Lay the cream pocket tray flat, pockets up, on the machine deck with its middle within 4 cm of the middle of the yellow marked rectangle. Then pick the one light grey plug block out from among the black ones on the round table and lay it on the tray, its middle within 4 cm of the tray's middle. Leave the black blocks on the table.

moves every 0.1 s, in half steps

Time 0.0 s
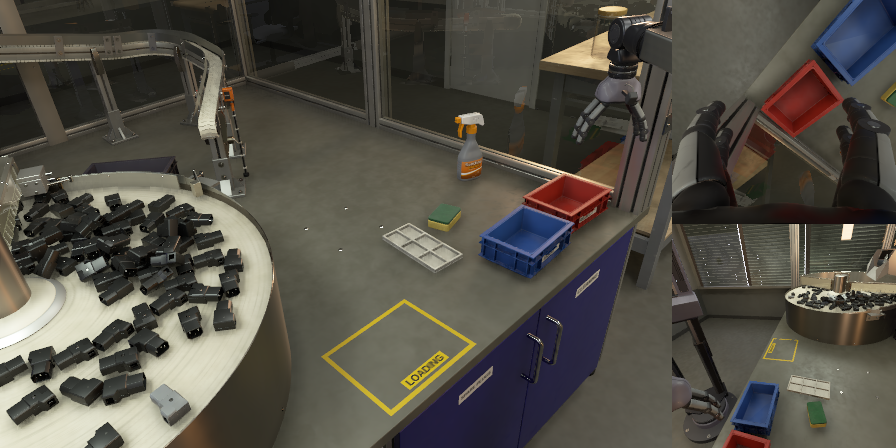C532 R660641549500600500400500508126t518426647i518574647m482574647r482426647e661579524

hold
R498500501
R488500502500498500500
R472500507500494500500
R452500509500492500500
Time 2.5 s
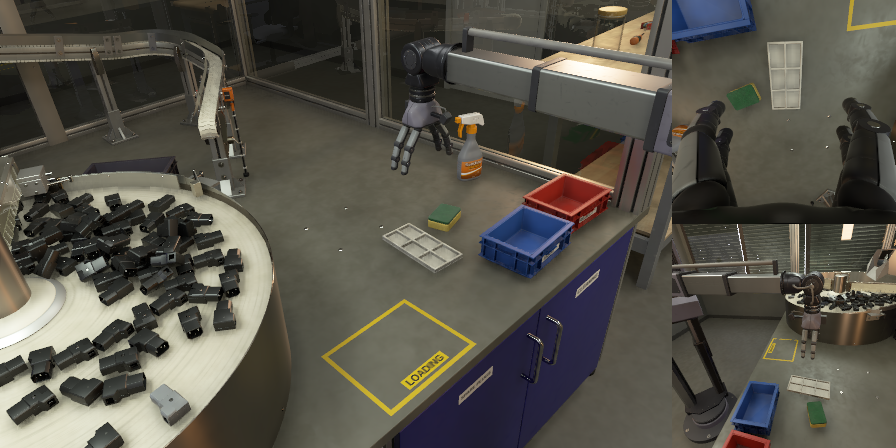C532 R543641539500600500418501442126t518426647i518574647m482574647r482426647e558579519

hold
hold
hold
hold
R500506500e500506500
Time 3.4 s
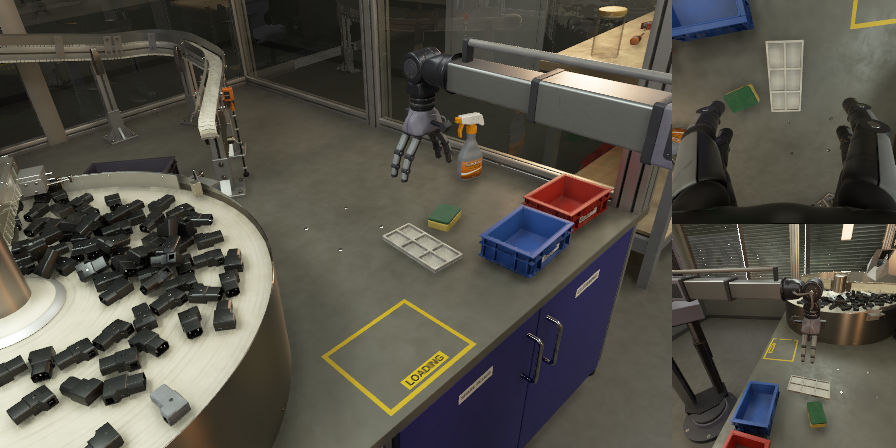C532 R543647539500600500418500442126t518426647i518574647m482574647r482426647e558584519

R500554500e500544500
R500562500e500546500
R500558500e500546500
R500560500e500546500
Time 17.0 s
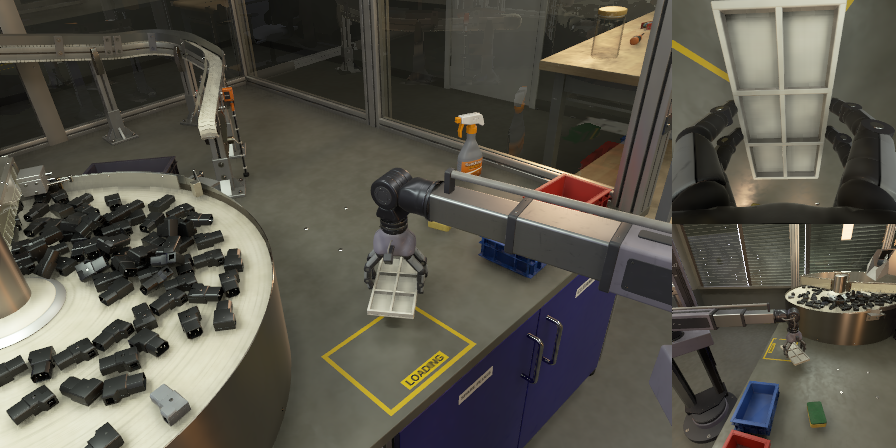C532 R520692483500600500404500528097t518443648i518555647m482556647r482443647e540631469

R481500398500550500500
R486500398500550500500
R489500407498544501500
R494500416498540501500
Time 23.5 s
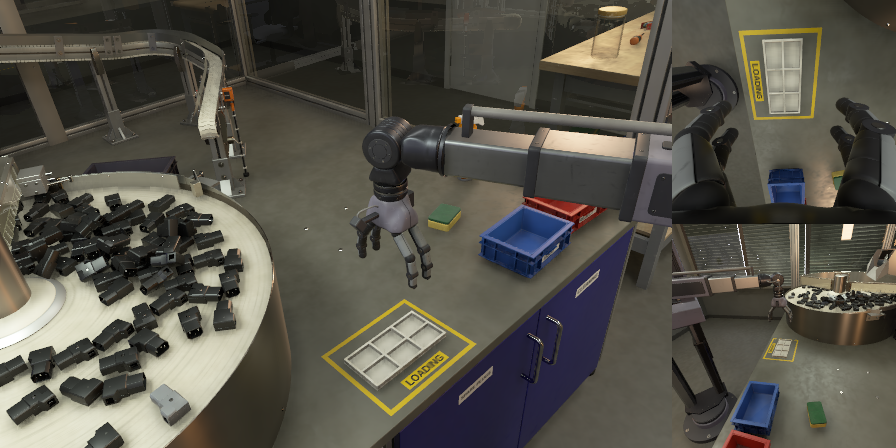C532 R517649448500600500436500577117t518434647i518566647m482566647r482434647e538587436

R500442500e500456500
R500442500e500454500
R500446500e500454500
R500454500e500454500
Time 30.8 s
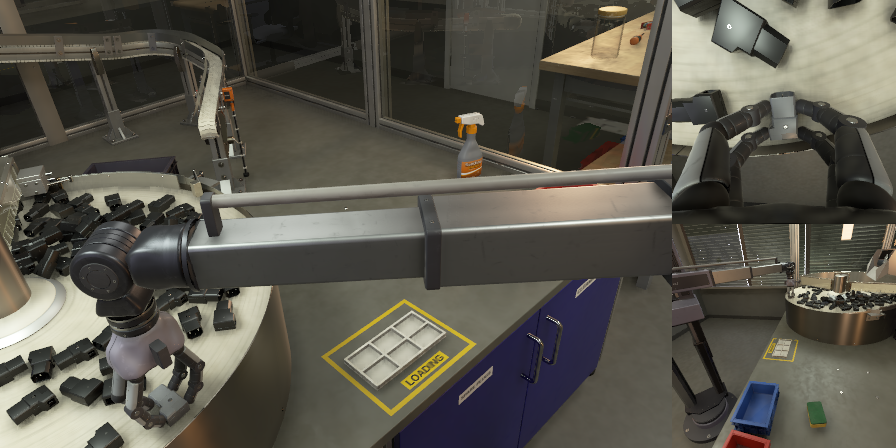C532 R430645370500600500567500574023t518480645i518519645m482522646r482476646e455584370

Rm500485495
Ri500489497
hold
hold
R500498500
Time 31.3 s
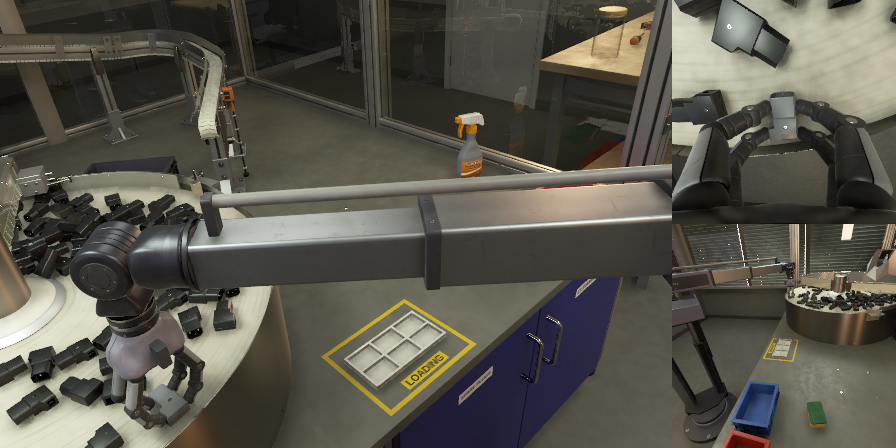C532 R430645370500600500567500574023t518480645i518519645m482522646r482476646e455584370

R500488500e500488500
R500472500e500472500
R500456500e500460500
R500450500e500454500
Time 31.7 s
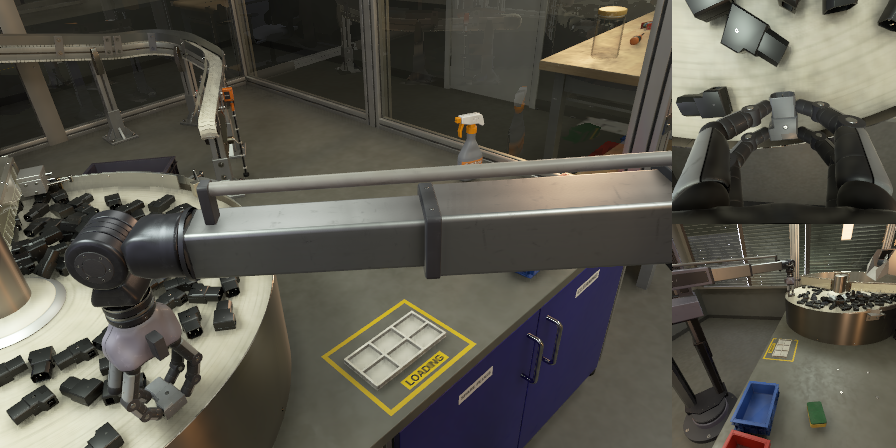C532 R430640370500600500567500574023t518480645i518519645m482522646r482476646e455579370

R500454500e500454500
R500468500e500468500
hold
hold
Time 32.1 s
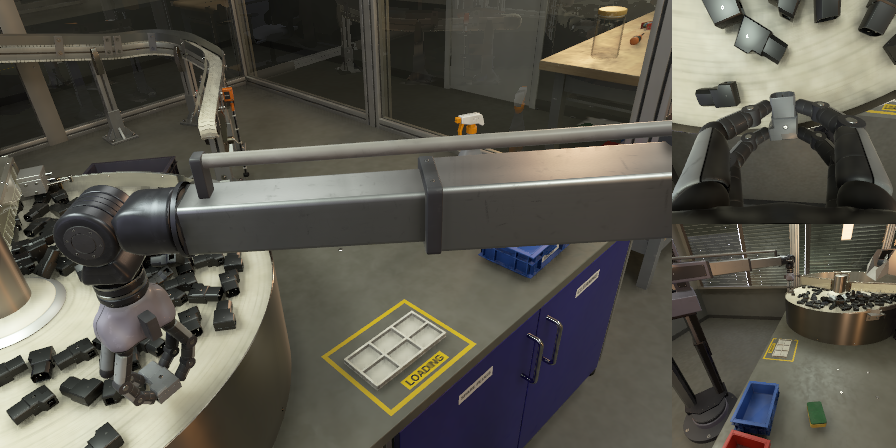C532 R430633370500600500567500574023t518480645i518519645m482522646r482476646e455572370

hold
hold
hold
R501500502
R506500510500496500500
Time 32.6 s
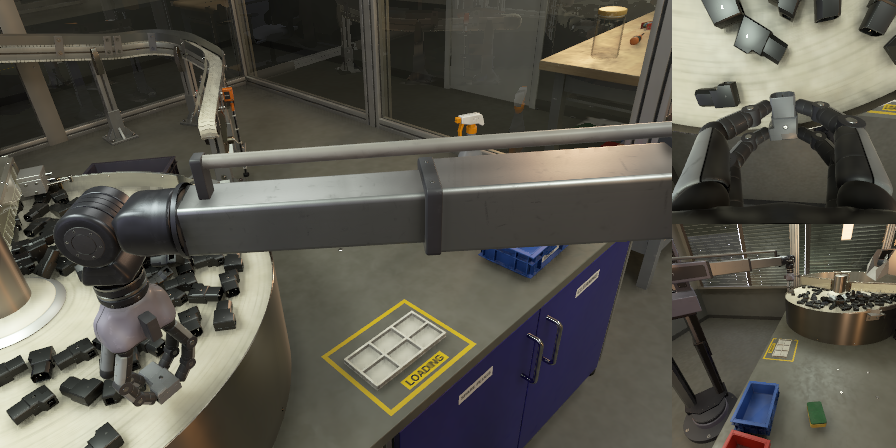C532 R430634370500600500567500574023t518480645i518519645m482522646r482476646e455572370

R515498526500492500500
R525498544500486500500
R534500561500480500500
R545500576500474500500
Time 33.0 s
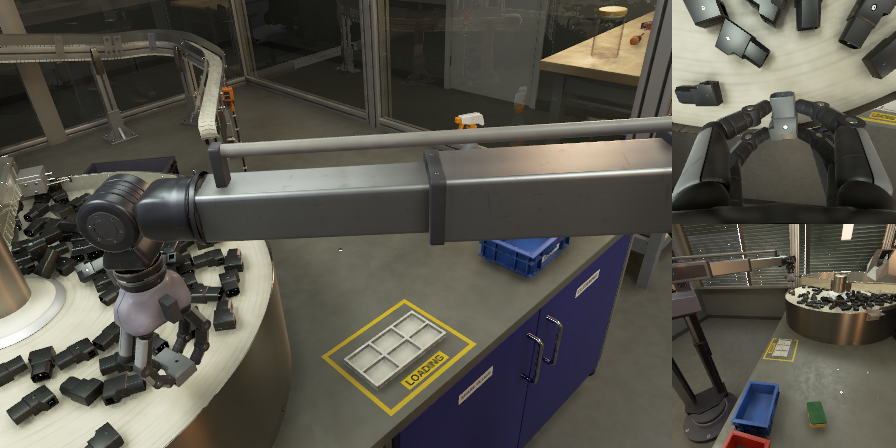C532 R434634379500600500560500580023t518480645i518519645m482522646r482476646e459572377

R554500587500468500500
R563500595500466500500
R571500602500462500500
R582500608502458499500
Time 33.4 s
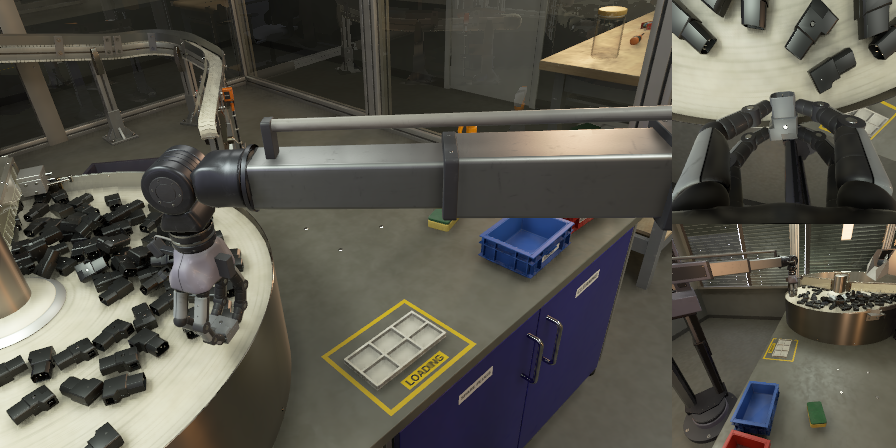C532 R447634398500600499538501593023t518480645i518519645m482522646r482476646e472572395

R590500610502456499500
R599500610500454500500
R602500608500452500500t500505499i500489496
R604500602502452499500m500486496
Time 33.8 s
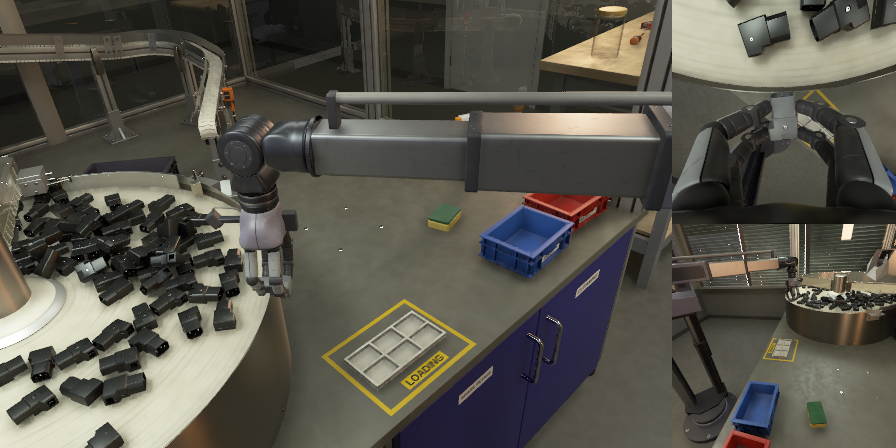C532 R468634421500600500506501600023t518480645i518519645m482522646r482476646e492572414

R603500593502454499500
R603500584500454500500
R601500576500456500500
R596500568502460499500
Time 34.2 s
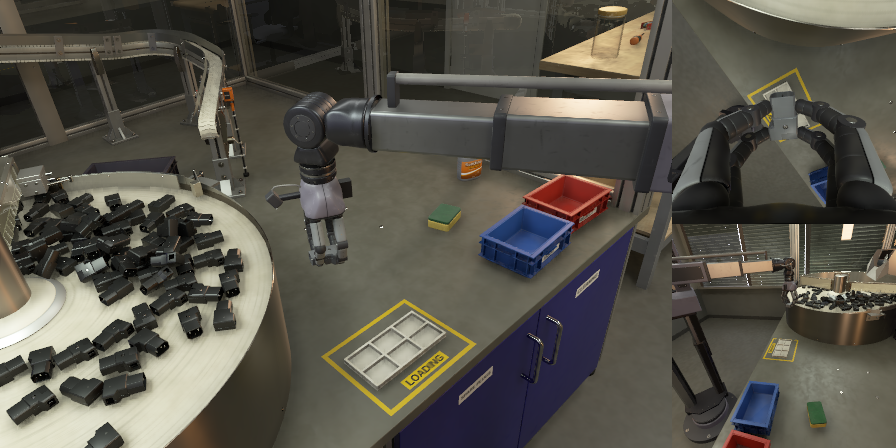C532 R489634439499600499473500596023t518480645i518519645m482522646r482476646e513572429

R589500560502462499500
R579500550502466499500
R568500540499472498500
R553500530499478498500
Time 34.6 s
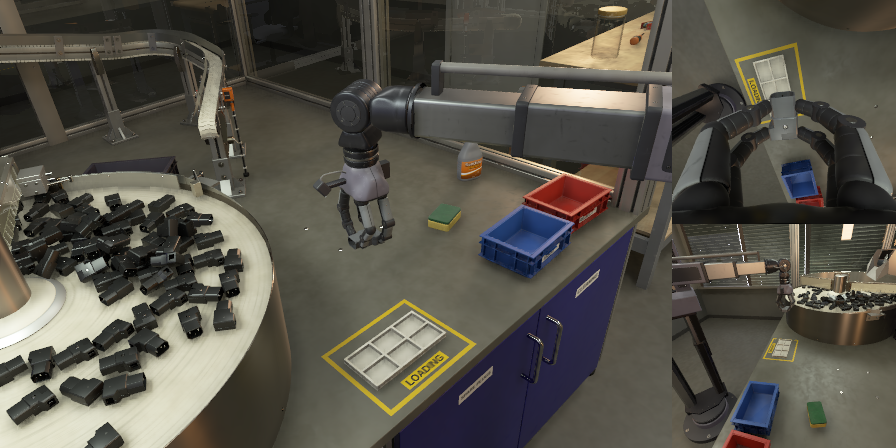C532 R506634449500600500450500587023t518480645i518519645m482522646r482476646e528572438

R541502523500484500500
R527500515502488499500
R514500508
hold
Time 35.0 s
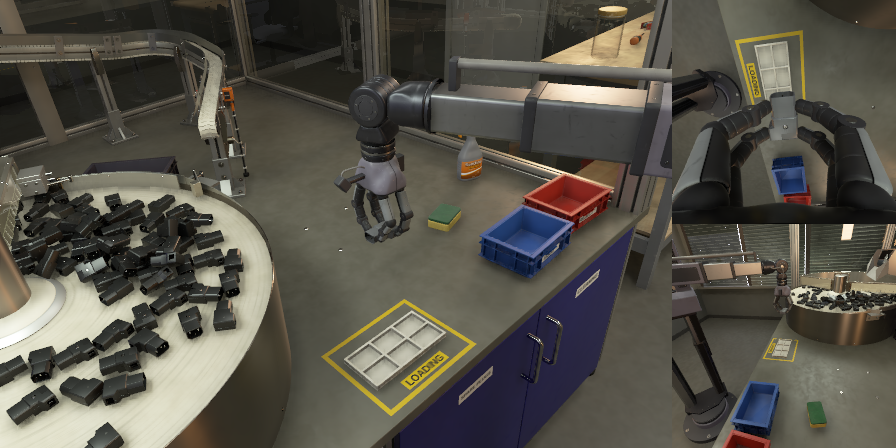C532 R512634453500600500443500582023t518480645i518519645m482522646r482476646e534572441

hold
hold
R499502498
R500508500
R500516500e503516501
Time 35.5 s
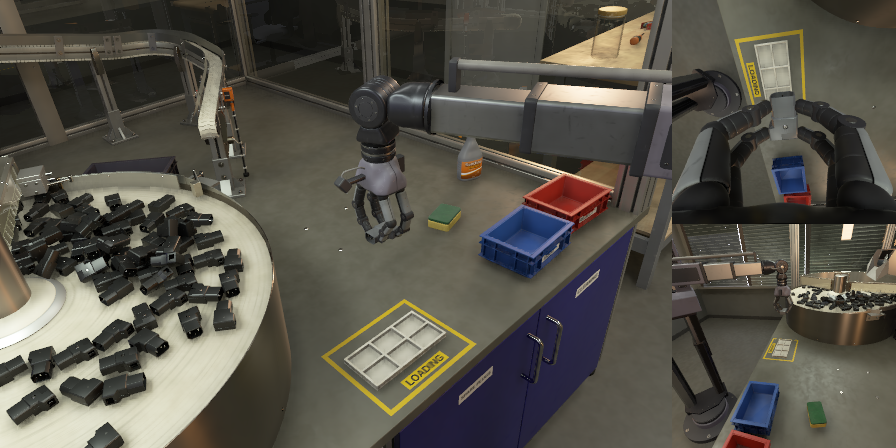C532 R513634453500600500443500582023t518480645i518519645m482522646r482476646e534573441

R500526500t500506498e503526501
R500536500e502536499
R500546500e503542501
R500554500e503546501
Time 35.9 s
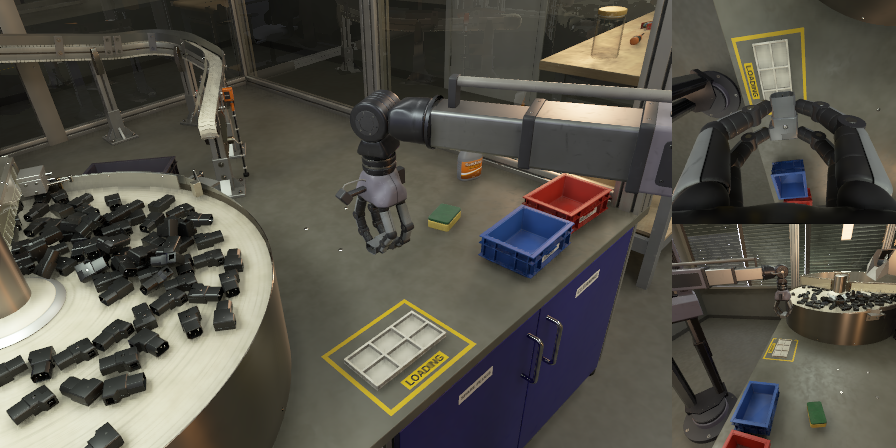C532 R513641453500600500443500582023t518480645i518519645m482522646r482476646e534580441

R500558500e503546501
R500558500e502546499
R500558500e502544499
R500560500e502546499
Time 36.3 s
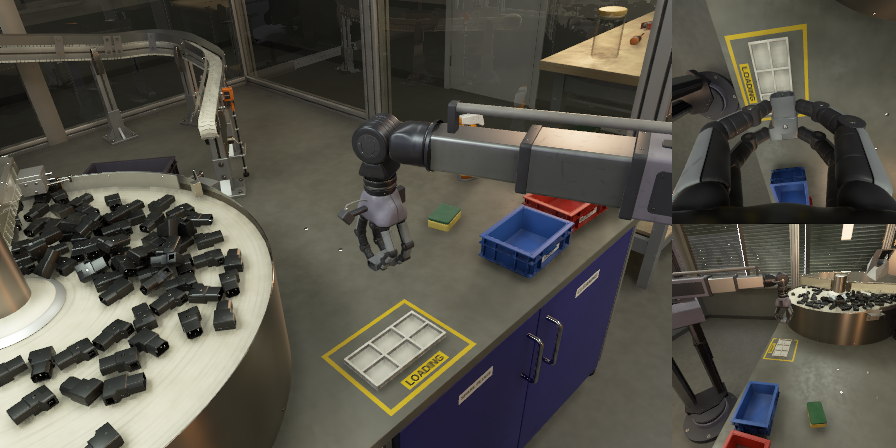C532 R513651453500600500443500582023t518480645i518519645m482522646r482476646e534590441

R500560500e502546499
R500560500e502546499
R500558500e502546499
R500558500e502546499
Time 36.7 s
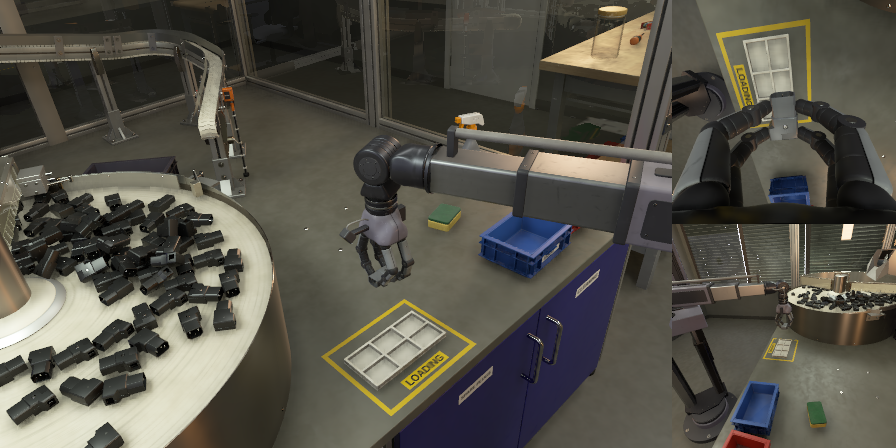C532 R513661453500600500443500582023t518480645i518519645m482522646r482476646e534600441

R500558500e502546499
R500558500e502546499
R500558500e502546499
R500560500e502546499
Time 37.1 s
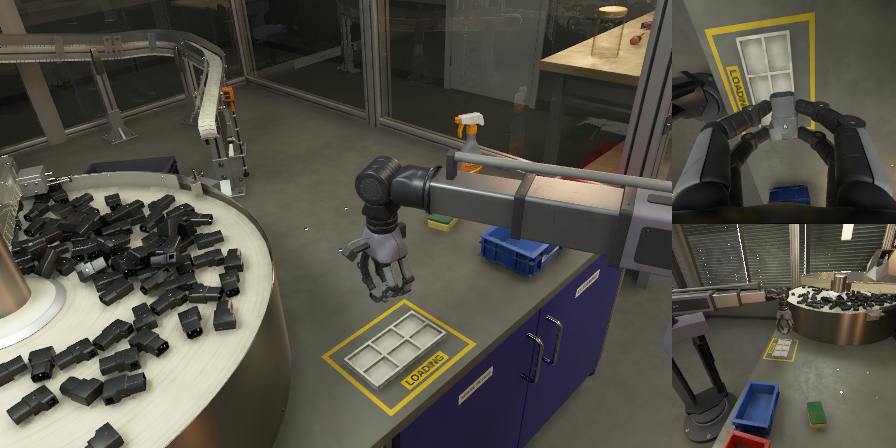C532 R513671453500600500443500582023t518480645i518519645m482522646r482476646e534610441

R500558500e502546499
R500558500e502546499
R500558500e502546499
R500560500e502546499
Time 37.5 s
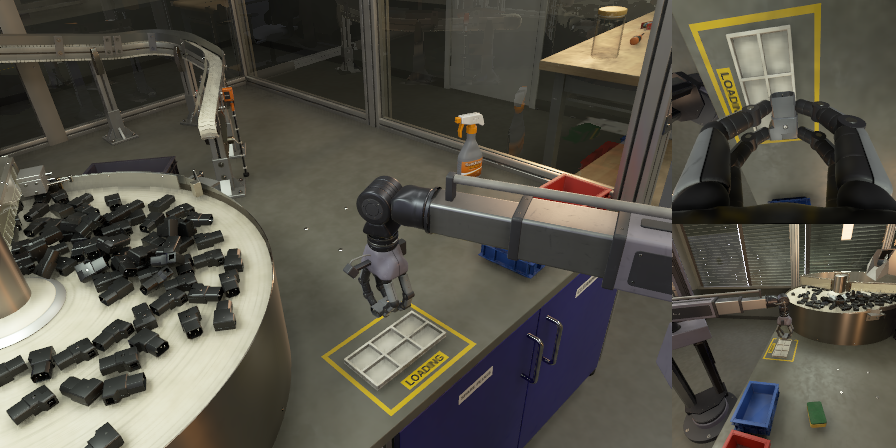C532 R513681453500600500443500582023t518480645i518519645m482522646r482476646e534620441

R500558500e502546499
R500560500e502546499
R500558500e502546499
R500552500e502546499
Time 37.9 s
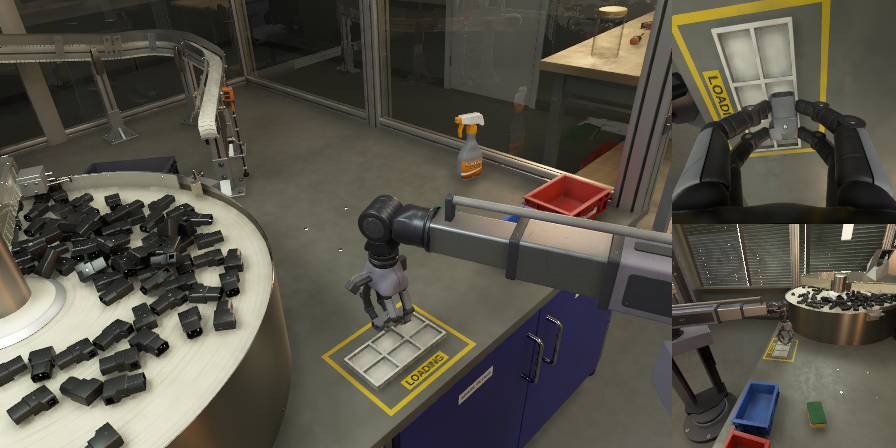C532 R513691453500600500443500582023t518480645i518519645m482522646r482476646e534630441

R500544500e502544499
R500530500e502530499
R500514500e502514499
hold
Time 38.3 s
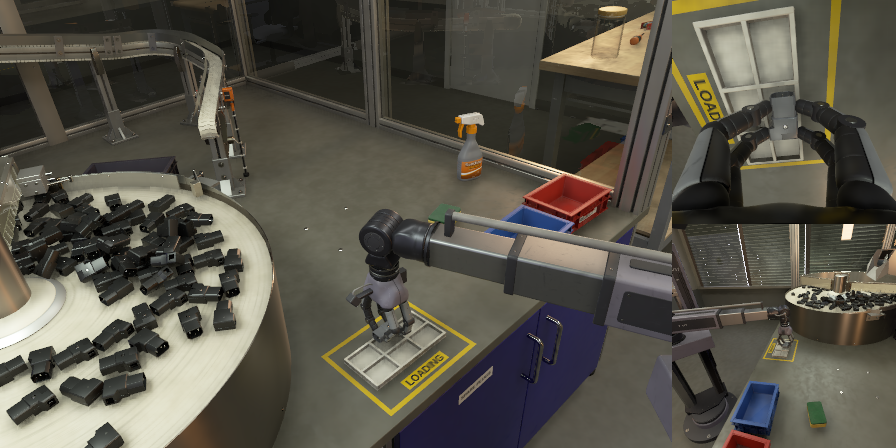C532 R513698453500600500443500582023t518480645i518519645m482522646r482476646e534636441

hold
R500504500
R500514500e502514499
R500524500e502524499
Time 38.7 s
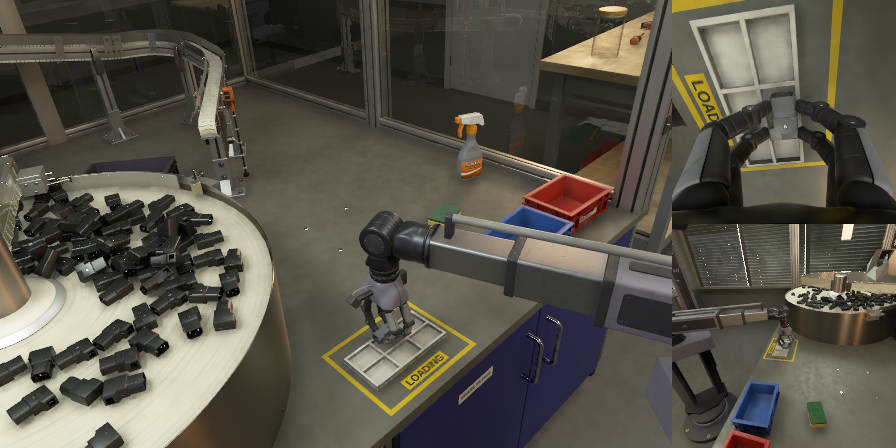C532 R513700453500600500443500582023t518480645i518519645m482522646r482476646e534638441

R500522500e502522499
R500512500e502512499
hold
Rr500516495
hold
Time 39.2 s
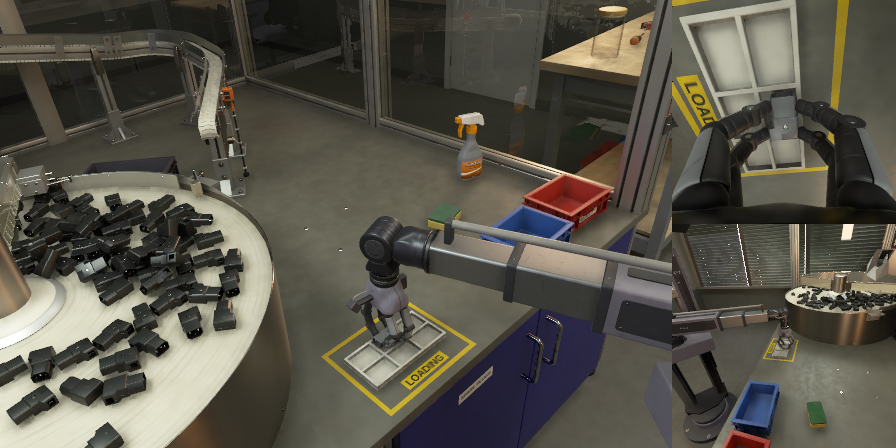C532 R513702453501600500443500582023t518481645i518519645m482522646r482476646e534640441

hold
Rt500504499i500492498m500490497r500511497
Rt500501499i500498499m500497499r500503499
Rt500499500i500501500m500501500r500499500
Rt500499500i500501500m500501500r500499500
Rt500498500i500502500m500502500r500498500
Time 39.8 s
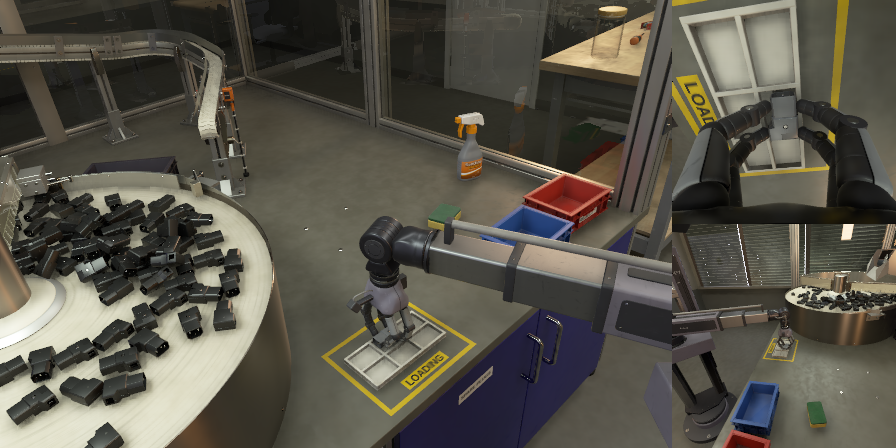C532 R513702453501600500443500582026t518479645i518521645m482523646r482474646e534640441

Rt500497500i500502500m500503500r500498500
Rt500493500i500507500m500507500r500494500
Rt500493501i500508501m500508501r500492501
Rt500494501m500508501r500492501
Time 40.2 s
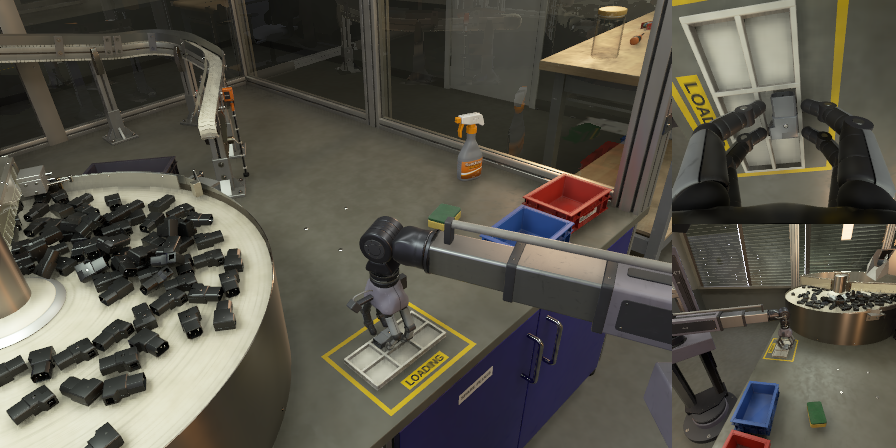C532 R513702453501600500443500582040t518472646i518528646m482530646r482470646e534640441

Ri500504501m500503501r500493501
Rm500499500r500496500
Rt500498501r500502500
Rt500498501m500499500r500504500
hold
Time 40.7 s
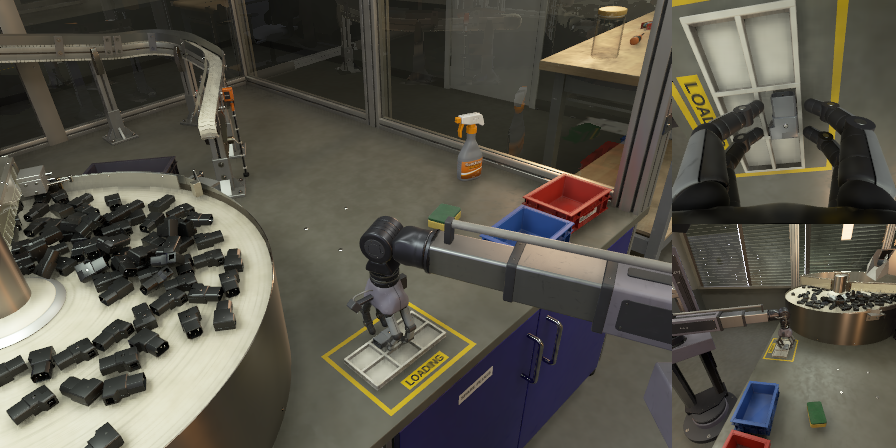C532 R513702453500600500443500582044t518471646i518530647m482531647r482467646e534640441

Rt500497501
hold
R500496500t500497501
R499484498e502484499
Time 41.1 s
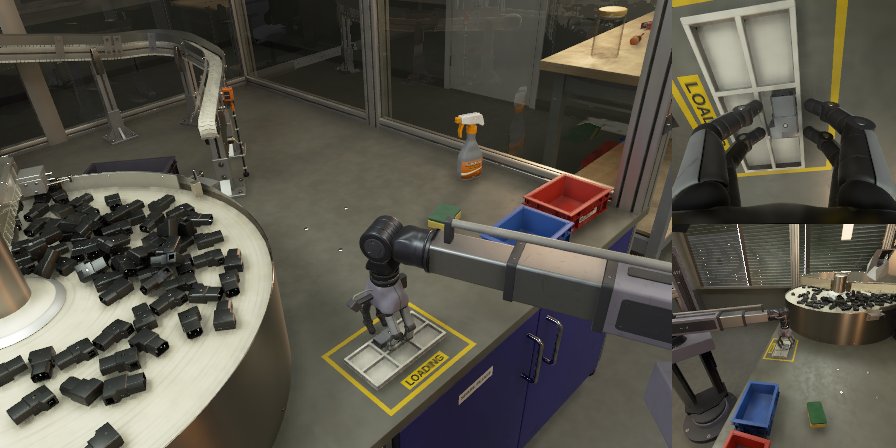C532 R513701453500600500443500582046t518468647i518530647m482531647r482469647e534640441

R499468498e502468499
R502454499t500501500e502458499
R500444500t500501499e503454501
R500440500e503454501
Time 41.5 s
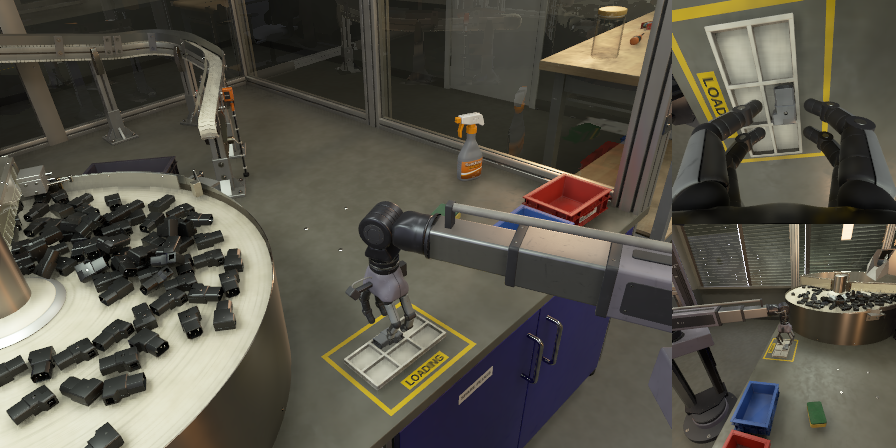C532 R513692453500600500443500582046t518469647i518530647m482531647r482469647e534632440

R500442500e501454502
R500442500e503454501
R500442500e501454502
R500442500e501454502
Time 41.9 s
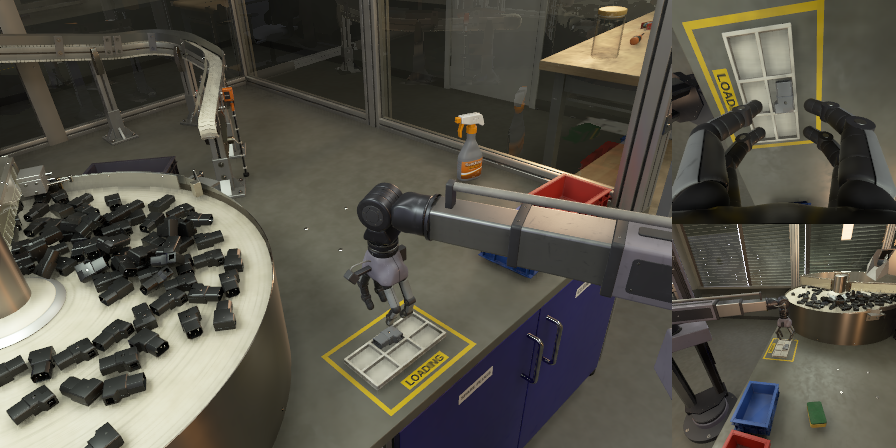C532 R513682453500600500443500582046t518469646i518530647m482531647r482469647e534622440

R500442500e503454501
R500448500e503454501
R500460500e503460501
hold
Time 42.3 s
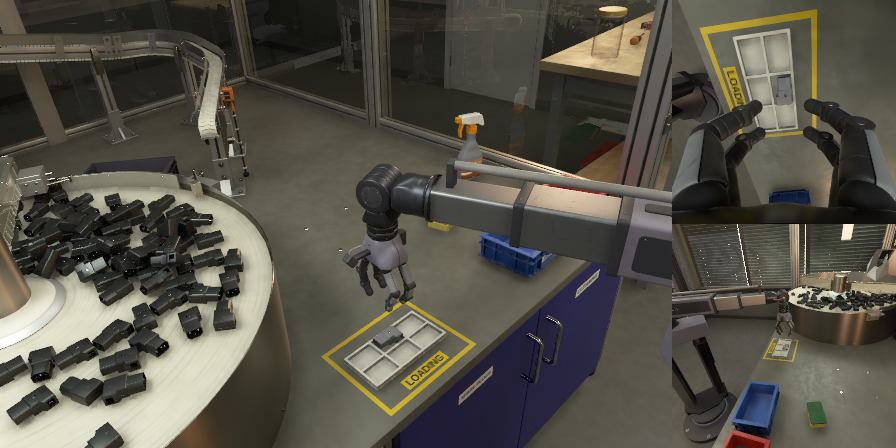C532 R513673453500600500443500582046t518469646i518530647m482531647r482469647e534613440

hold
hold
hold
hold
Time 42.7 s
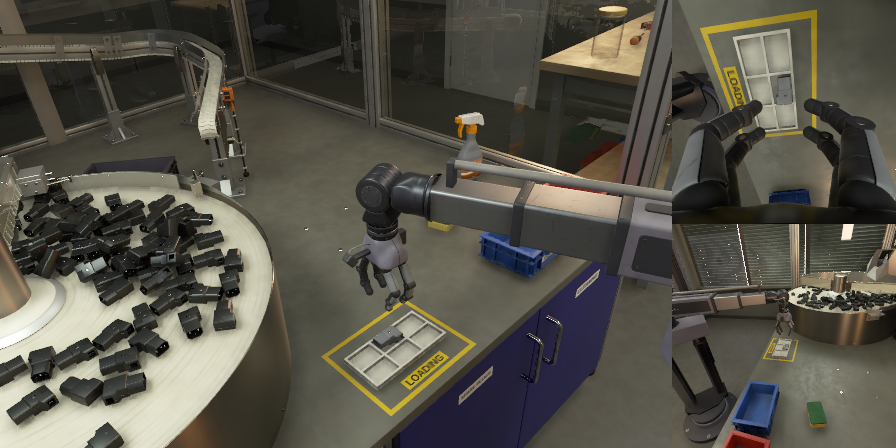C532 R513674453500600500443500582046t518469646i518530647m482531647r482469647e534612440

hold
hold
hold
hold
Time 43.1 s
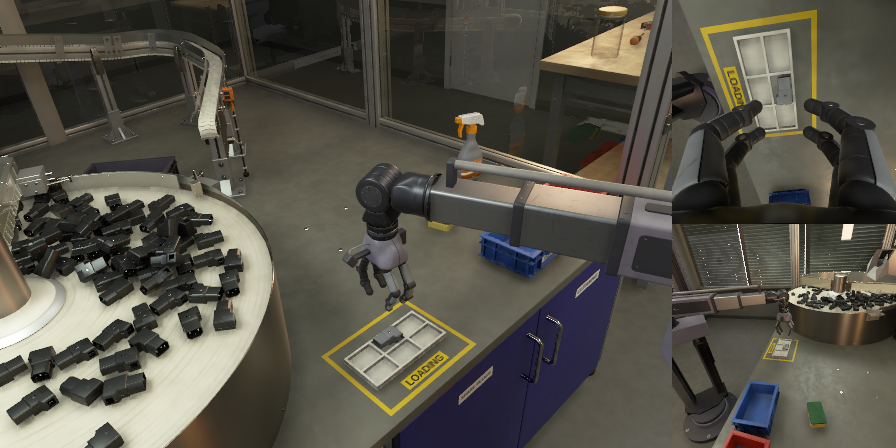C532 R513674453500600500443500582046t518469646i518530647m482531647r482469647e534612440

hold
hold
hold
hold
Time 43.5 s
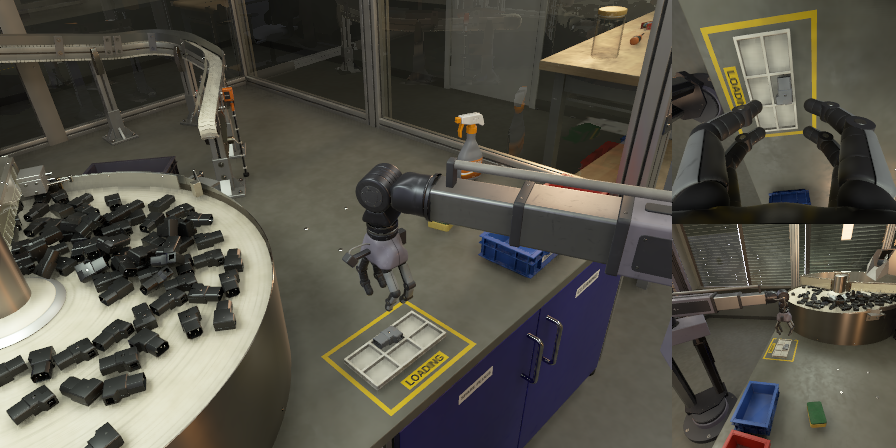C532 R513674453500600500443500582046t518469646i518530647m482531647r482469647e534612440

done
